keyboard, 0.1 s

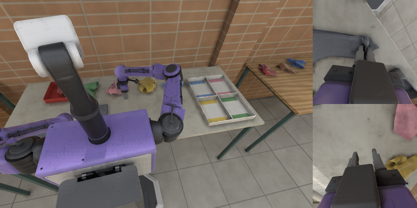R -197 754 723, 0 100 0, -21 0 98, 43. L -451 850 409, 5 100 -5, -67 0 -74, 12. Base. Camera 1667, 2 76 65, 100 -3 0

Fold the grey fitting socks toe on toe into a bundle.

L> w1 x5
